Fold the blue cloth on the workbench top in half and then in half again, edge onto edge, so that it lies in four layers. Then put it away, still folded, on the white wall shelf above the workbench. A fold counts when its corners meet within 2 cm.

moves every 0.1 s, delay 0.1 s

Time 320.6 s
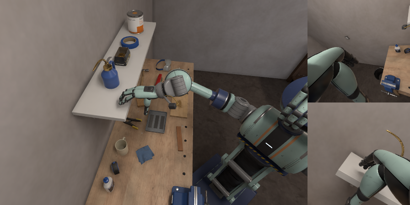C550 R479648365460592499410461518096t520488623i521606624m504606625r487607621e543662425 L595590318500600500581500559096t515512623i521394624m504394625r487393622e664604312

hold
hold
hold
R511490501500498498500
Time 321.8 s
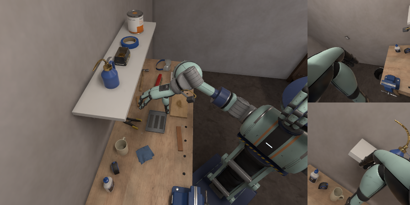C550 R503653365484599497402484508096t520488623i521606624m504606625r487607621e549657434 L595590318500600500581500559096t515512623i521394624m504394625r487393622e664605312

R506555503499498493500e496523509
R507555503499498493500e497524509
R507553503499498493500e498522508
R505553503499499494500e498520506
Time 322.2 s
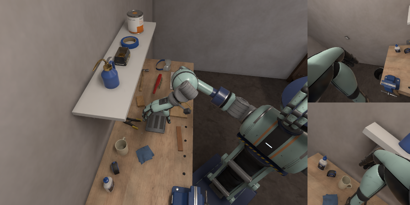C550 R505676366493600496400493506096t520488623i521606624m504606625r487607621e550667442 L594590318500600500581499559096t515512623i521394624m504394625r487393622e664605312

R502553502500499495500
R499554502500499495500
R496555501499499495500
R494554501499500495500
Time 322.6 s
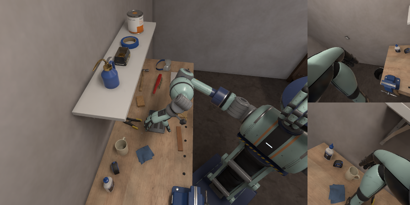C550 R506699366501600495400501504096t520488623i521606624m504606625r487607621e551676447 L595590318500600500581500559096t515512623i521394624m504394625r487393622e664604312

R494553501499500496500
R495554501499500496500
R495553501499500496500
R494554501499500496500
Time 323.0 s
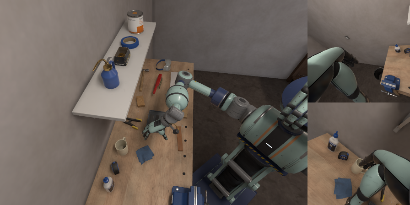C550 R503722366507600494400507504096t520488623i521606624m504606625r487607621e552682449 L595590318500600500581500559096t515512623i521394624m504394625r487393622e664604312

R494553501499500496500
R494554502499500496500
R494554501499500497500e489511486
R494553501499500497500e488510481
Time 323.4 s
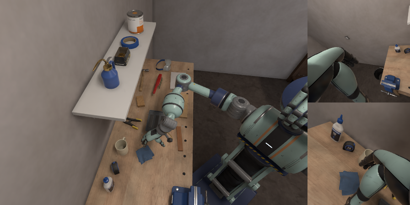C550 R500744366513599493401514504096t520488623i521606624m504606625r487607621e551687448 L595590318500600500581500559096t515512623i521394624m504394625r487393622e664604312

R495551501499500497500
R495548501500500497500
R496541501500500498500
R497525501
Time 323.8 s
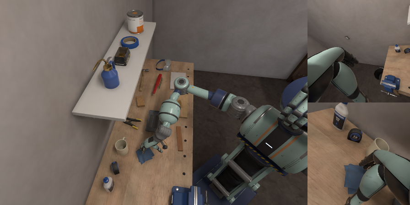C550 R498766366518598493402519504096t520488623i521606624m504606625r487607621e548692444 L595590318500600500581500559096t515512623i521394624m504394625r487393622e664604312

R500508501
hold
hold
R501507501
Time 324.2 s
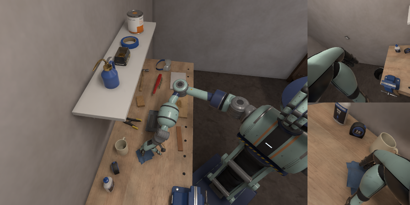C550 R497770366518598493402519504096t520488623i521606624m504606625r487607621e548693444 L595590318500600500581500559096t515512623i521394624m504394625r487393622e664604312

R501517501
R501522501
R500520500
R501517500
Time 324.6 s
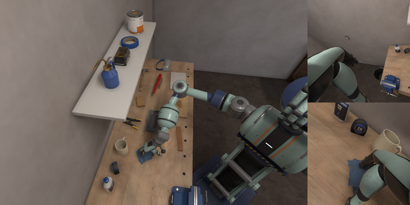C550 R497777367518598493402519504096t520488623i521606624m504606625r487607621e547695442 L595590318500600500581500559096t515512623i521394624m504394625r487393622e664604312

R503513500
R510506501500496500500
R518502501500491500500
R525502501500487500500
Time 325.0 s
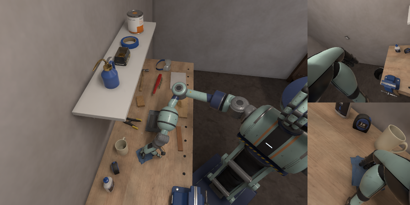C550 R499781366518598494402518500096t520488623i521606624m504608625r487607621e548697442 L595590318500600500581500559096t515512623i521394624m504394625r487393622e664604312

R529502500500485499500
R532502500500484499500e500498500
R533502500501484499500
R532502500501484499500
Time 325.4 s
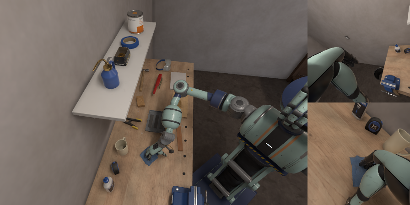C550 R510781366518598498404517480096t520488623i521606624m504609625r487607621e550695447 L595590318501600500581499559096t515512623i521394624m504394625r487393622e664604311

R531503500501484499500
R531503501500484498500
R528503501500486498500
R519503501501491498500
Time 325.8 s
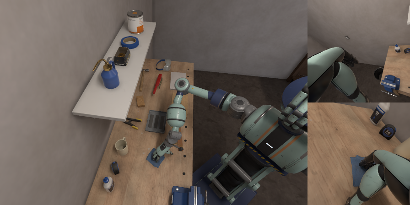C550 R521781365517598502410517459096t520488623i521606624m503609625r487607621e553695451 L595590318500600500581500559096t515512623i521394624m504394625r487393622e664604311

hold
hold
hold
R497493498500500500500
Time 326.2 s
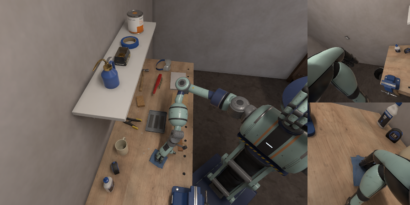C550 R524781365517598503412517455096t520488623i521606624m503609625r487607621e553695451 L595590318500600500581500559096t515512623i521394624m504394625r487393622e664604311

R493483495499500502500
R492472499498499504500
R495469509498497505500
R494478523497494509500
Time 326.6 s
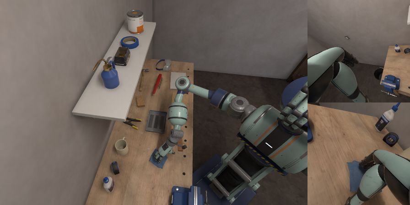C550 R521774364513599502412512454096t520488623i521606624m504606625r487607621e556693454 L594590318501600500581499559096t515512623i521394624m504394625r487393622e664604311

R491491534495491512500
R488499540494489514500
R488501538494490514500
R493501524496494509500
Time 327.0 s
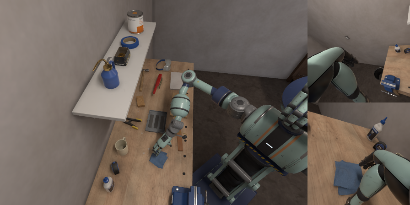C550 R516770377496600496419494442096t520488623i521606624m504606625r487607621e569690467 L595590318500600500581500559096t515512623i521394624m504394625r487393622e664604311

R499500509
R501499501
hold
Ri500501500
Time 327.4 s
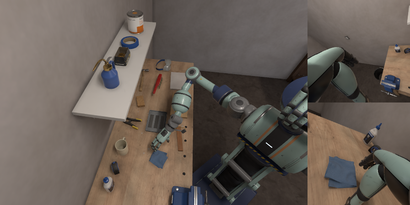C550 R514770381491599493421489440096t520488623i521606624m504606625r487607621e571689469 L595590318500600500581499559096t515512623i521394624m504394625r487393622e664604311

R501500501500500500500t510509502i500507497m500503500
Rt542535497i502520490m500512497r499507498
Rt556566480i504528482m500528492r498520492
Rt538586460i505529476m501535484r497526487
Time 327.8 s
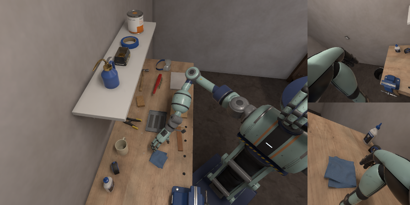C550 R514770381491599493421489440094t549508624i523619618m504615624r487611620e571689469 L595590318500600500581500559096t515512623i521394624m504394625r487393622e664604311

Rt497582455i503518483m501528484r496527481
Rt480552468m500516488
Rt486519489m500506494r499506494
Rt497500502i497493507m500494504r500498502
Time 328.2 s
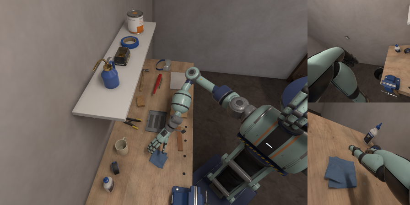C550 R514770381491599493421489440031t563600575i526642598m504650606r483642601e571689469 L595590318500600500581500559096t515512623i521394624m504394625r487393622e664604311

Rt496486511i491464526m499458519r500480514
Rt486473514i490431530m500412504r503430515
Rt474462507i494423518m502408465r506406481
Rt467460494i500442502m503443455r506429453
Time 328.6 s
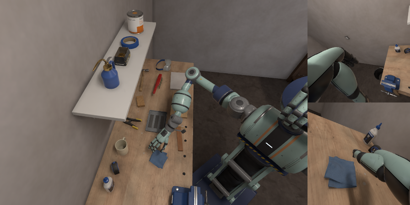C550 R514770381491599493421489440000t552581589i516591628m504578620r485590620e571689469 L595590318500600500581500559096t515512623i521394624m504394625r487393622e664604311

Rt476472492r503471452
Rt486483496i500495499m500497491r501496476
Rt494496497i500497499m500499494
Rt498498498m500500495
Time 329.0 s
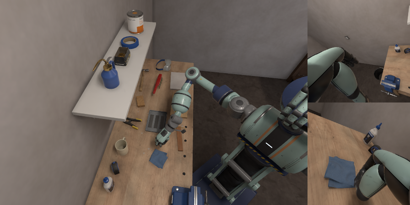C550 R514770381491599493421489440000t523546582i517552626m506543579r490540567e571689469 L595590318500600500581500559096t515512623i521394624m504394625r487393622e664604311

R502499501t498498498i500496499 L502502501e486506498
L502504501e486508498
L502506501e486510497
R501499501e492511494 L503508501e487512496
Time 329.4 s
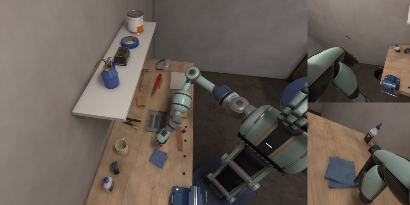C550 R514770381491599493421489440000t521544580i517548625m506544575r490540566e572690469 L595591318500600500581500559096t515512623i521394624m504394625r487393622e664606312

Re493513495 L502510501e487514496
Re493514495 L502513500e487517497
R501498501i500501500e493514495 L502514500e487518497
Re494516496 L503516501e487520497
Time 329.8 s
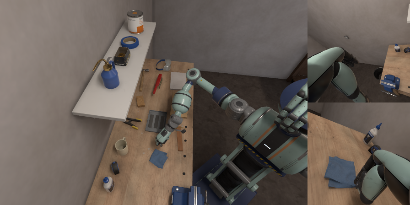C550 R514770381491599493421489440000t521544580i517547624m506544575r490540566e574695471 L595595318500600500581500559096t515512623i521394624m504394625r487393622e664610312

Re494518496 L503517501e487522497
Ri500502501e494520496 L502520501e486524496
Ri500502501e494521496 L502521501e487525496
Re493521495 L502522500e488525495
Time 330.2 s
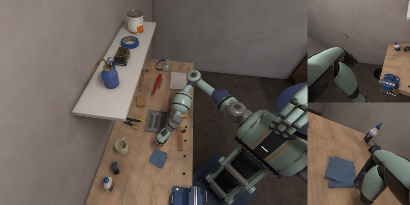C550 R514770381491599493421489440000t521544580i518546624m506544575r490540566e576702472 L595603318500600500581500559096t515512623i521394624m504394625r487393622e664618311

Re493522495 L502523500e490525495
Re492522495 L502524501e490524494
Re491521495 L502524501e491524493
Re491521494 L503524501e491524493
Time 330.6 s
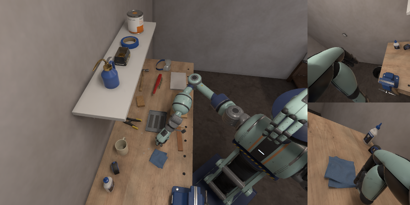C550 R514770381491599493421489440000t521544580i518547624m506544575r490540566e578710473 L595612318500600500581500559096t515512623i521394624m504394625r487393622e665627310

Re490521494 L503524501e491524494
Re490522494 L502523501e490525494
Re489522493 L502523500e490524494
Re489521493 L502522500e489524495
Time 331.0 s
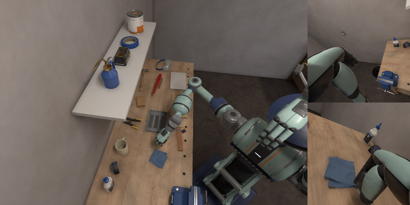C550 R514770381491599493421489440000t521544580i518547624m506544575r490540566e579719474 L595622318500600500581500559096t515512623i521394624m504394625r487393622e666636309

Re488521493 L502522501e488525497
Re488521493 L501521501e486526499
Re487522492 L501519501e484527501
Re487521492 L502517501e482526502
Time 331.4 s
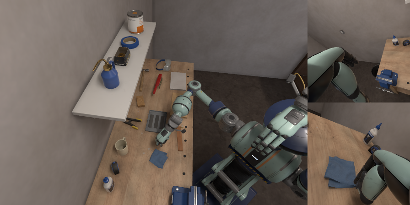C550 R514770381491599493421489440000t521544580i518547624m506544575r490540566e579728474 L595631318500600500581500559096t515512623i521394624m504394625r487393622e665645310

Re486518492 L502516501e483525502
Re487514492 L502515501e485521500
Re487511492 L502512501e488516497
R501500501e487509492 L502510501e490512496
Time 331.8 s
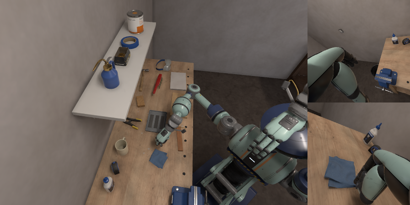C550 R514770381491599493421489439000t521544580i518547624m506544575r490540566e578735473 L595637318500600500581500559096t515512623i521394624m504394625r487393622e663653312

Re488506492 L502508500e490510496
R501501501 L502506501e490508495
L502504501e489506495
hold
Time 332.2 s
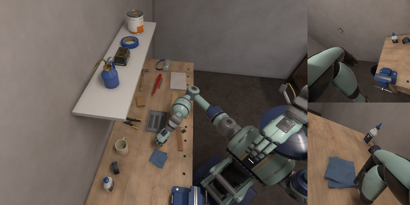C550 R514770381491599493421489439000t521544580i518547624m506544575r490540566e578737473 L595640318500600500581500559096t515512623i521394624m504394625r487393622e663655312

hold
hold
Lt504498501i500498499
Lt530479502i501490496m500493499r500498499
Lt555449491i503474485m500482496r499488496
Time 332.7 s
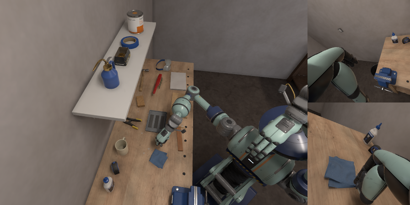C550 R514770381491599493421489439000t521544580i518547624m506544575r490540566e578737473 L595640318500600500581500559096t525507625i521393624m504392625r487393621e663655312

Lt554422471i505467477m500469489r497480491
Lt519413454i505473478m500464480r496469480
Lt488434461i503483483m500477485r496476483
Li501493492m501488490r498487489
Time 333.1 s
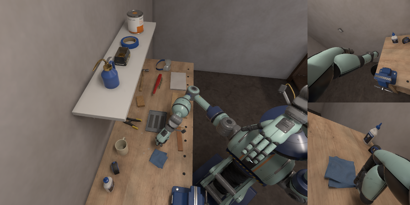C550 R514770381491599493421489439000t521544580i518547624m506544575r490540566e578737473 L595640318500600500581500559040t572411583i526360601m504353608r483361603e663655312

Lt489489494i499500499m500496496
Lt494503504i494519517m500513510r500506505
Lt493518511i491551527m499562521r502544520
Lt484532511i493576521m501597493r505587504
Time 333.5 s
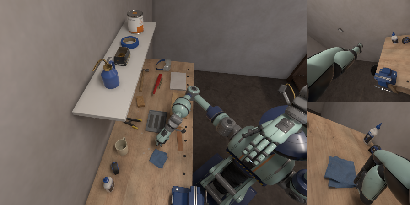C550 R514770381491599493421489439000t521544580i518547624m506544575r490540566e578737473 L595640318500600500581500559013t557406583i520382619m504373620r483372611e663655312

Lt473541503i496565507m502584458r507588465
Lt472538495r505551449
Lt479524494i500512498m501510477r502514463
Lt490511496i500504499m501501496
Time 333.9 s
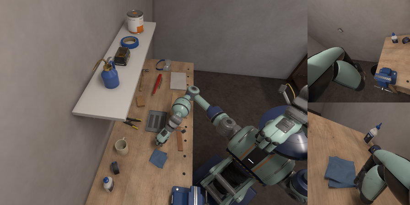C550 R514770381491599493421489439000t521544580i518547624m506544575r490540566e578737473 L595640318500600500581500559000t526451583i516446626m506456579r490459571e663655312

Lt496505498i500503499m500501498r500501495
R500499501 L499505502500501501500t498503498i501505499m500500495
R500499502500498501500 L494515505500504501500m500500496
R499499502500497501500 L491524508500507502500e504499465
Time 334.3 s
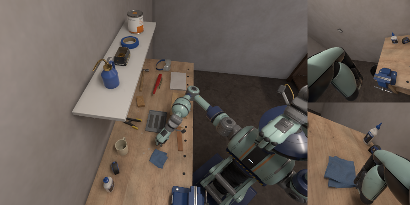C550 R514770381491599493422489439000t521544580i518547624m506544575r490540566e578737473 L593642319500600500582500557000t522456581i517451625m506457575r490460566e666654309

R499500502500496501500 L489528509500508503500e500501462
R498500501499495500500 L485533511500510504500e495504459
R498501502499494500500 L481542514500513504500e487509455
R497501503499494501500 L479547517501515504500e480513454
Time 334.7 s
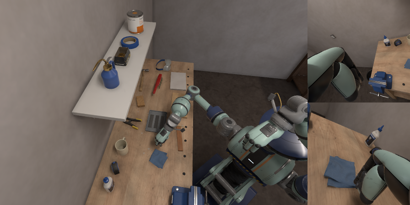C550 R513770382491599492426488434000t521544580i518547624m506544575r490540566e579737474 L586657323495600500589505544000t521456580i517452625m506457575r490460566e668654293

R497501502499494501500 L478548517501515505500e473518456
R497500502499493501500 L477548516501515505500e473518462
R497500503500493501500 L477548516501515504500e475518470
R498500503499493501500 L477549517500515504500
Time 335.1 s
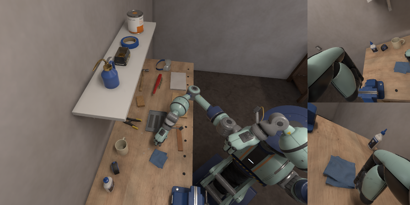C550 R511771382490599490433486427000t521544580i518547624m506544575r490540566e579737474 L576677330489599502596510524000t521456580i517452625m506457575r490460566e660660279

R498501503499494500500 L478549516500515505500
R497501503499494500500 L478548516501515505500
R497500502499493501500 L477548515501515505500e472522482
R497500502499493501500 L476549516500515504500e471523486
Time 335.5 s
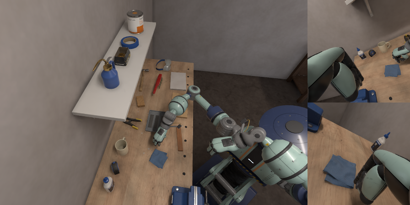C550 R510771383491599488441485421000t521544580i518547624m506544575r490540566e579738474 L565698336483598505599517503000t521456580i517452625m506457575r490460566e652666272

R498500502499493501500 L477548516500514504500e469525487
R498500502499493500500 L477549516501514505500e467528487
R497500502500493500500 L476548516501515505500e467530489
R497501502500494501500 L476548515501515505500e466532491
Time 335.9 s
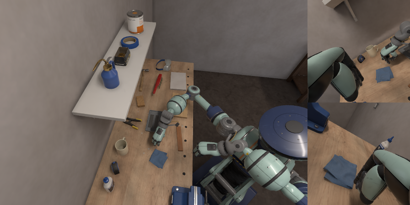C550 R509772383492599486449484416000t521544580i518547624m506544575r490540566e579738474 L555718343479597509596523483000t521456580i517452625m506457575r490460566e641675269

R497501502499494501500 L477547515500514505500
R499500502499495500500 L477548516500514505500
L477548516500515505500
R501499501 L476548515501515505500e467543498
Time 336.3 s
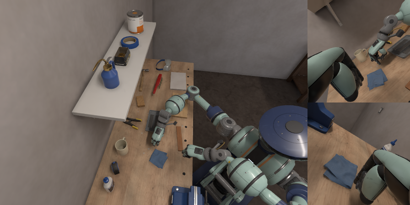C550 R508772384492599485455483413000t521544580i518547624m506544575r490540566e578738473 L544738349475596514588528463000t521456580i517452625m506457575r490460566e628687268

L477547514501514505500
L480541513500512504500e472547499
L483536513500511504500e474554496
L489523508501507503500e483543495
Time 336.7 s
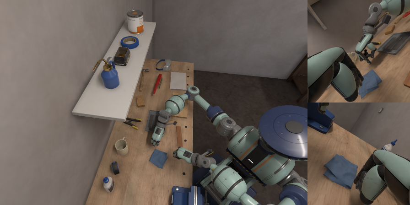C550 R508772384492599485455483413000t521544580i518547624m506544575r490540566e578738473 L535756355473594519578533447000t521456580i517452625m506457575r490460566e617705269

L496510503e492524497
Le497510498
hold
hold
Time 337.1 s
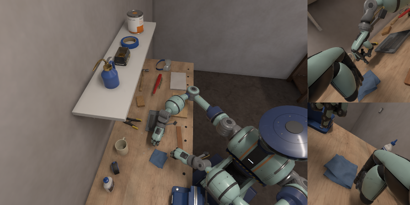C550 R508772384492599485455483413000t521544580i518547624m506544575r490540566e578738473 L534759356472594520576534446000t521456580i517452625m506457575r490460566e615710268

R501502500500500499500 L498507506499498500500e493515504
R501505497499500497500 L493514514499495499500e485530511
R501507496499499496500 L491520521499493498500e481542516
R501506496499499495500 L489520522499492499500e481545520
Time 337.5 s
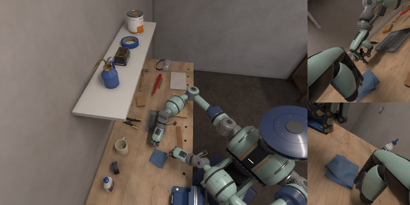C550 R508774382495599484454484412000t521544580i518547624m506544575r490540566e577738473 L531764360472594518580533450000t521456580i517452625m506457575r490460566e611718272

R502506496498499495500 L489521521499492499500e485536522
R502506495498500496500 L490521521500493499500
R502506495499500496500 L490522519500495500500
R501506495499499495500 L491523516500496500500e492529519
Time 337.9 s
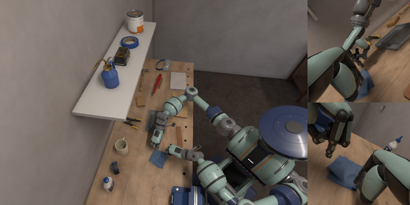C550 R508777380502598482454485412000t521544580i518547624m506544575r490540566e574738471 L526773369472595514585531457000t521456580i517452625m506457575r490460566e605729282

R501507495499499495500 L492522511e494532514
R501507495498499495500 L493519508
R502504497 L496513505
hold
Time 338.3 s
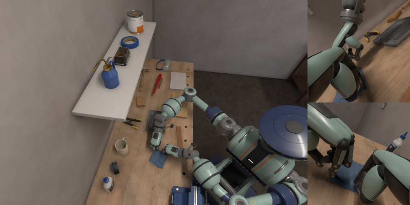C550 R508779378509598480454486412000t521544580i518547624m506544575r490540566e572737470 L523781372473595514586531459000t521456580i517452625m506457575r490460566e604738287

hold
hold
hold
hold
L502499501
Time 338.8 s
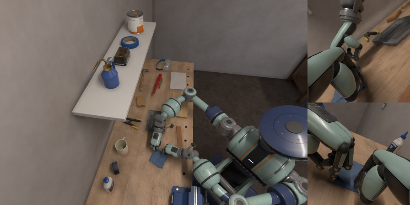C550 R509779378509598480454486412000t521544580i518547624m506544575r490540566e572737470 L523781372472595514586531459000t521456580i517452625m506457575r490460566e604738287

R501500500 L503499501
L503499501
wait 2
R501501501 L502501499
R501503501 L502503497
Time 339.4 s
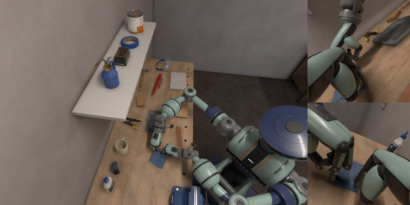C550 R509780378509598480454486412000t521544580i518547624m506544575r490540566e572737469 L523781372472595514586531459000t521456580i517452625m506457575r490460566e604738287

R501504500 L502504496
R501504500 L502504497
R501504501 L502505498
R502504501 L502506500e500513500
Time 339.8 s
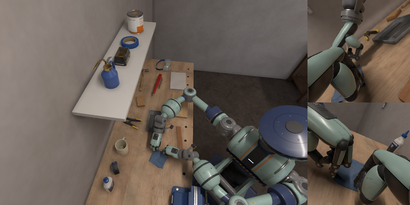C550 R508782377509598480454486412000t521544580i518547624m506544575r490540566e572737469 L523783371472595514586531459000t521456580i517452625m506457575r490460566e604739286

R501503501 L502506501e500517501
R501504501 L501505500e501517500
R501504501 L501503500
R502503500
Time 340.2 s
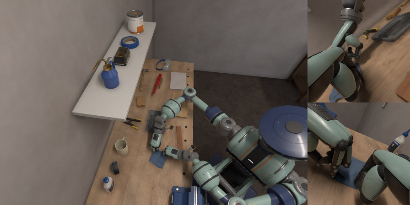C550 R509784378509598480454486412000t521544580i518547624m506544575r490540566e572738469 L523785370472595514586531459000t521456580i517452625m506457575r490460566e604744286

R502502501
Ri499501500
R501501501
hold
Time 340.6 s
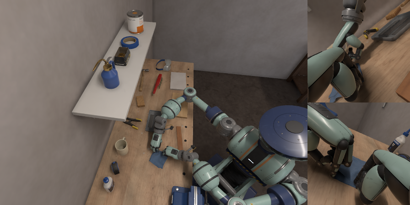C550 R509784378508598480454486412000t521544580i517547624m506544575r490540566e572738470 L523785370472595514586531459000t521456580i517452625m506457575r490460566e604745286

hold
L501501501
Ri499503501 L501503500
L500505500
Ri499503501 L500506500
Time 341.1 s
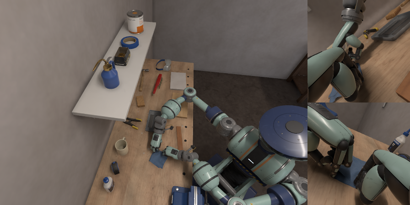C550 R509784378508598480454486412000t521544580i517547624m506544575r490540566e572738469 L523786370472595514586531459000t521456580i517452625m506457575r490460566e604745286

Ri499503501
hold
hold
R498502501 Li499500500
R496502502
